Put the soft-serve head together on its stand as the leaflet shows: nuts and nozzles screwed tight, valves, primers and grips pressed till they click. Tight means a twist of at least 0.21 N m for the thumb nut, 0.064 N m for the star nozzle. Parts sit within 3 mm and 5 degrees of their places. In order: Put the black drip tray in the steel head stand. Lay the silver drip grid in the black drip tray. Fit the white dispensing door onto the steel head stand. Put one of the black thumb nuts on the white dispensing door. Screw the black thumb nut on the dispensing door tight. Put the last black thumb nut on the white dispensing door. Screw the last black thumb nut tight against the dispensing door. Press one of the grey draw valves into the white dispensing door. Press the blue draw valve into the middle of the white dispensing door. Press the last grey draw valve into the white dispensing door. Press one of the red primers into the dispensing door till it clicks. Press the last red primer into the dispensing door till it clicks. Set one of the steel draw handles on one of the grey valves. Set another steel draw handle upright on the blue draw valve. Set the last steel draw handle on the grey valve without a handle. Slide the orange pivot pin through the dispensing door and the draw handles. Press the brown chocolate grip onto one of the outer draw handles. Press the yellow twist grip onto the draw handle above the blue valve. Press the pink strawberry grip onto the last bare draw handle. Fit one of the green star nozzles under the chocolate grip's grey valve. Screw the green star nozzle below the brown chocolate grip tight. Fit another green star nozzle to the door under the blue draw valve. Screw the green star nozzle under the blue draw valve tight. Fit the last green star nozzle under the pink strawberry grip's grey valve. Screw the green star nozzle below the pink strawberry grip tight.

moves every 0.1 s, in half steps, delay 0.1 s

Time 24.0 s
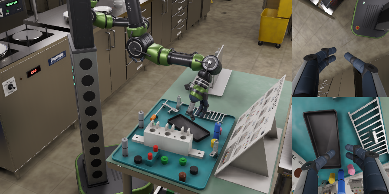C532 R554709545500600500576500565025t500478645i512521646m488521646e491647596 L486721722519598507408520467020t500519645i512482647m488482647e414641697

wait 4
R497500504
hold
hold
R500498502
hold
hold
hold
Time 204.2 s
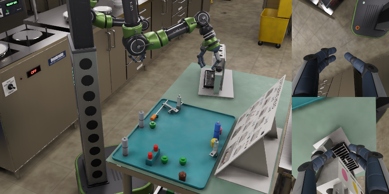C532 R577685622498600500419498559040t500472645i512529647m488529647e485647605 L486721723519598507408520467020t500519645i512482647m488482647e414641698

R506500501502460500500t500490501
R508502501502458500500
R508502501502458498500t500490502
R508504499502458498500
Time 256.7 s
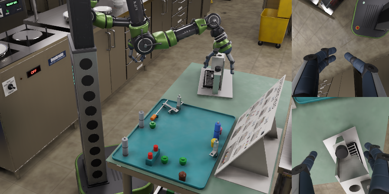C532 R590685615496600497414498550120t500431646i512568647m488568646e494646607 L487721722519598507408520467020t500519645i512482647m488482647e414641697

R485492503505496505500
R481490505507494507500
R477490506506492509500
R472488509508490510500
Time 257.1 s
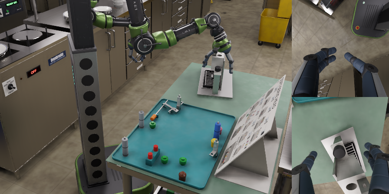C532 R588684616494600500413494548120t500430646i512568647m488568646e494646607 L486721722519598507408520467020t500519645i512482647m488482647e414641697

R470488509508490510500
R470486509508490510500
R470486511510490512500
R472486511510490512500
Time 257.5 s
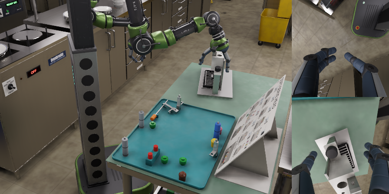C532 R583682618488599504411487543120t500430646i512568647m488568646e492647606 L487721722519598507408520467020t500519645i512482647m488482647e414641697

R479490506
hold
hold
hold
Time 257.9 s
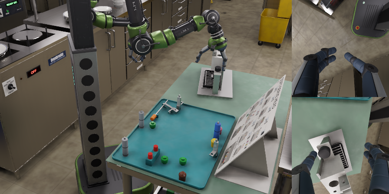C532 R579681619482598507410481538120t500430646i512568647m488568646e492647606 L487721722519598507408520467020t500519645i512482647m488482647e414641697

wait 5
R496498499
R492500497500498500500
R487500496
R485500493
R485500491
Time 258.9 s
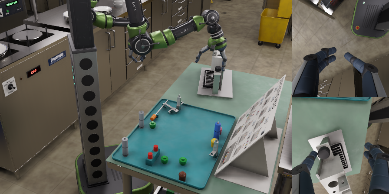C532 R579681619482598507409481538120t500430646i512568647m488568646e491647606 L487721722519598507408520467020t500519645i512482647m488482647e414641697

R485500491
R483500493t500501500
R483498495
R482498497t500502500
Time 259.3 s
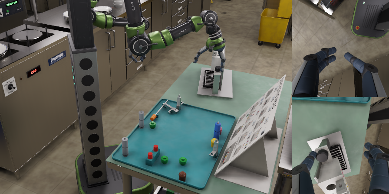C532 R577681618482598507409481538122t500429645i512568647m488568646e489647605 L487721722519598507408520467020t500519645i512482647m488482647e414641697

R482500497
R482500499t500504501
R482498501
R481498503t500506502
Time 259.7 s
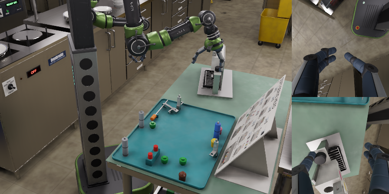C532 R574681617482598507409481538123t500428644i512568647m488568646e487647605 L487721722519598507408520467020t500519645i512482647m488482647e414641697

R481498505
R482498507t500507502
R484498509
R486498512t500507502
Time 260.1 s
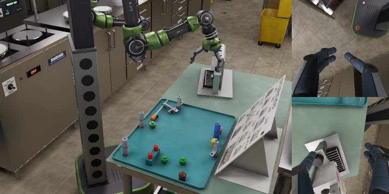C532 R572681617482598507410481538122t500429645i512568647m488568646e485648604 L487721722519598507407520468020t500519645i512482647m488482647e414641697

R485498514t500506502
R487498514
R491498517
R493498517t500500501
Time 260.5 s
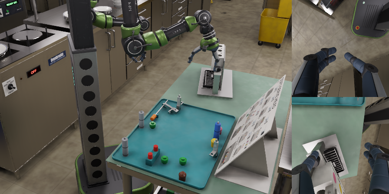C532 R570681618482598507410481539116t500435646i512568647m488568646e483648604 L486721722519598507408520467020t500519645i512482647m488482647e414641697

R495500515t500498500
R495500517t500497500
R499500518502496500500t500497499
R500500520t500497499
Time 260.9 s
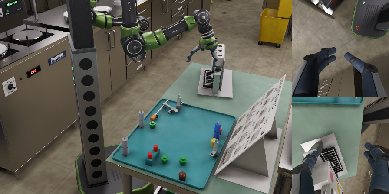C532 R568681620482598507410481539116t500435647i512568647m488568646e482648604 L486721722519598507408520468020t500519645i512482647m488482647e414641697

R502500521t500497499
R504500523t500497499
R502500502500500500500t500497499
Rt500497498
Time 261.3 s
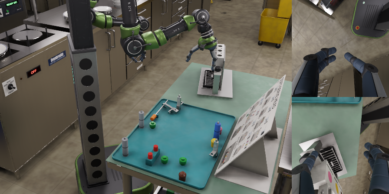C532 R568681621482598507410480540118t500433646i512568647m488568646e482648604 L486721722519598507408520468020t500519645i512482647m488482647e414641697

Rt500496498
hold
hold
Rt500495498
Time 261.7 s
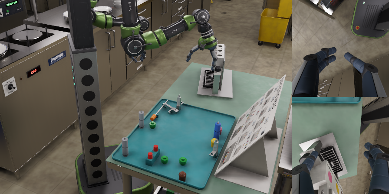C532 R568681622481598507411480541118t500433646i512568647m488568646e482648604 L486721723519598507408520467020t500519645i512482647m488482647e414641698

Rt500498499i500498500m500498500
R500492500t500509500i500490500m500489500
R500482500t500512500i500488500m500488500
R502470498500496498500t500512500i500489500m500488500
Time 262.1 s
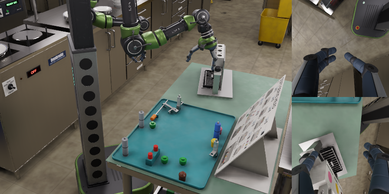C532 R568681621481598507411480540113t500434646i512565647m488565647e482648604 L486721722519598507408520467020t500519645i512482647m488482647e414641697

R509462496499494496500t500511500i500488500m500488500
R522470492499488494500t500512500i500488500m500488500
R537486488498480489500t500512500i500488500m500488500
R547500486498476487500t500512500i500488500m500488500
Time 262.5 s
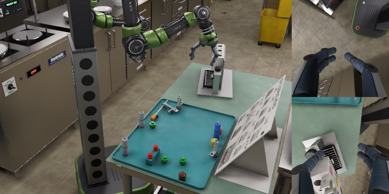C532 R570676621483598506409482537083t500450646i512550647m488549647e484648605 L486721722519598507408520467020t500519645i512482647m488482647e414641697

R553506485496474487500t500512500i500488500m500488500
R555508486497474485500t500512500i500488500m500488500
R555508486497474485500t500502500i500499500m500499500
R553512485497474485500t500508498i500494499m500494499
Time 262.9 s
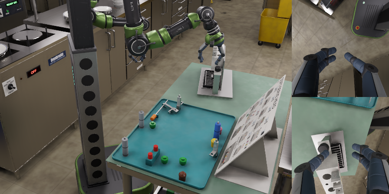C532 R579676619490599502403489523054t500464646i512536647m488535647e488647605 L486721722519598507408520467020t500519645i512482647m488482647e414641697

R550516484498476487500t500504500i500495500m500495500
R537524488498484489500t500508498i500493499m500494499
R521532494t500500501i500499500m500500501
R509534497501496496500t500503500i500497500m500498500
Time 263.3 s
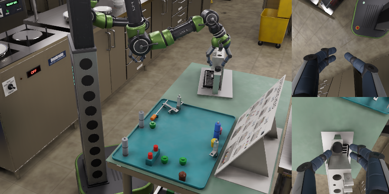C532 R588679616496600500401496510043t500470645i512530646m488530646e490647605 L486721722519598507408520467020t500519645i512482647m488482647e414641697

R502532498t500498501i500500501m500500501
R498520498m500499500
R498510498
R498502500
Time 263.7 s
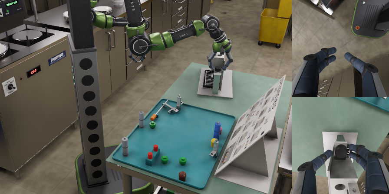C532 R589685616498600500400498508042t500471645i512529647m488529647e490647605 L486721722519598507408520467020t500519645i512482647m488482647e414641697

hold
hold
Rt500505500i500494500m500495500
hold
Rt500505500i500494500m500495500
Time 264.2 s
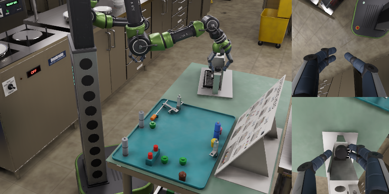C532 R589685616498600500400498508041t500471645i512528647m488528647e489647605 L487721722519598507408520467020t500519645i512482647m488482647e414641697

Rt500505500i500494500m500495500
Rt500505500i500494500m500495500
Rt500505500i500494499m500495500
Rt500505500i500499499m500495500
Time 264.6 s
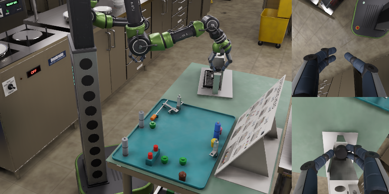C532 R589685616498600500400498508028t500477645i512522647m488522647e489647605 L486721722519598507408520467020t500519645i512482647m488482647e414641697

Rt500501500m500495500
Rt500502499i500496499m500499499
Rt500510496i500489497m500493497
R498498500500502500500t500516493i500484495m500488495
R498498498500510500500
R498498498500516500500
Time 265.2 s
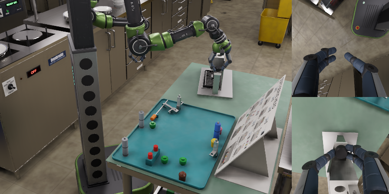C532 R589685616498600500400498508022t500481645i512520647m488519646e489647605 L486721722519598507408520467020t500519645i512482647m488482647e414641697

R498496498498520500500t500514495
R498496498498522500500t500515494i500485495m500487496
R498496498498522500500t500518493i500483494m500485495
R498496498500522500500t500520491i500482493m500483494
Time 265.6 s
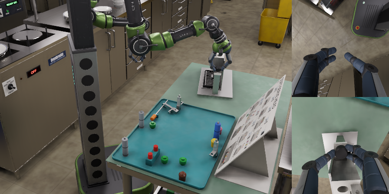C532 R589685616498600500402498518021t500481644i512520647m488519646e490647605 L486721723519598507408520467020t500519645i512482647m488482647e414641697

R498496500500518498500i500481493
R498498500500514498500
R498498500500510500500
R498498500500508500500
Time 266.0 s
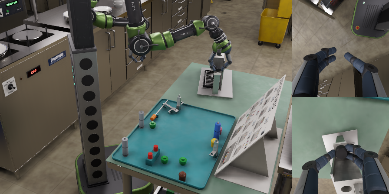C532 R589685616498600500404498528021t500482644i512520647m488519646e490647605 L487721722519598507408520467020t500519645i512482647m488482647e414641697

R498498500500508500500
R498498500500510500500
R498498500500510500500
R498498500498510500500
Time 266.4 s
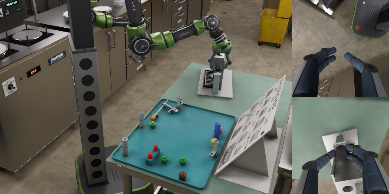C532 R589685616498600500405498532021t500482644i512520647m488519646e491647605 L486721722519598507408520467020t500519645i512482647m488482647e414641697

hold
R498498500500498500500
hold
hold
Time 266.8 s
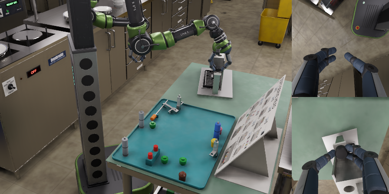C532 R589685616497600500406498535021t500482644i512520647m488519646e491647606 L487721722519598507408520467020t500519645i512482647m488482647e414641697

hold
hold
R498498500500510500500
R498498500500518500500
R498498500500526500500
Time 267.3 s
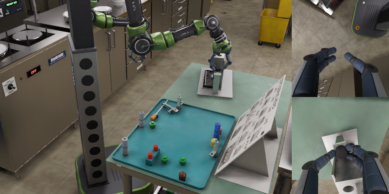C532 R589685616497600500406497534021t500482644i512520647m488519646e491647606 L486721722519598507408520467020t500519645i512482647m488482647e414641697

R498498500500526498500
hold
R498498500498510500500
hold
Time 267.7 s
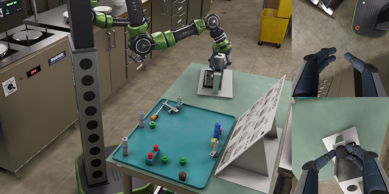C532 R589685615497600500411498546021t500482644i512519647m488519646e492647606 L487721722519598507408520467020t500519645i512482647m488482647e414641697

hold
hold
R498498500500506500500
R498498500500510498500
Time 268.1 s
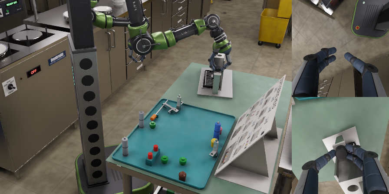C532 R589685615497600500412498547021t500482644i512519647m488519646e493647606 L486721722519598507408520467020t500519645i512482647m488482647e414641697

R498498500500514498500
R498498500500514500500
R498498500500510500500
hold
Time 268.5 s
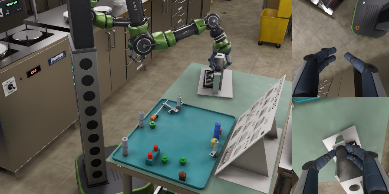C532 R589685615497600500415498552021t500482644i512519647m488519646e493647606 L486721722519598507408520467020t500519645i512482647m488482647e414641697

Rt500519492m500482493
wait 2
Rt500510497i500491497m500491497
Rt500501500i500499500m500499500
Rt500499500i500501500m500501500
Rt500497500i500503500m500502500
Ri500503500m500502500
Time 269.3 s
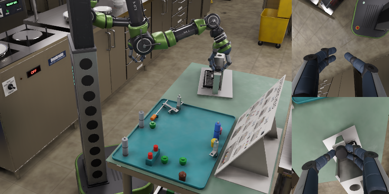C532 R589685615497600500415498553024t500480645i512521647m488521647e493647606 L486721722519598507408520467020t500519645i512482647m488482647e414641697

hold
hold
hold
R496492499
R496482499500498500500
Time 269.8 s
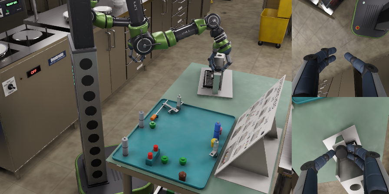C532 R589685615497600500416498554028t500478645i512523647m488522647e493647606 L487721722519598507408520467020t500519645i512482647m488482647e414641697

R494466497m500501500
R490448490500502500500t500498500
R479446470500518500500
R465460445500538500500
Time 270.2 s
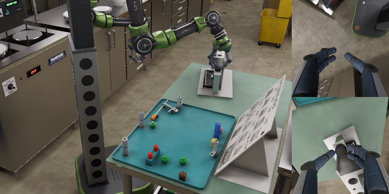C532 R589681615497600500415498553029t500477645i512523647m488523647e494646606 L487721722519598507408520467020t500519645i512482647m488482647e414641697

R455480421502558500500t500499501
R452492406502572502500
R450500395500580502500
R446508391500584502500t500499500
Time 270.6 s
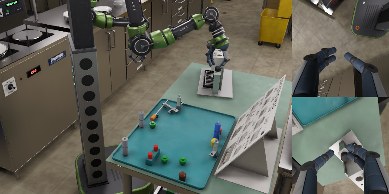C532 R583675604498600502434497575031t500476645i512523647m488523647e491647605 L486721722519598507408520467020t500519645i512482647m488482647e414641697

R441512390500584500500
R431512388500584500500
R420512388498582502500
R408514388498582502500
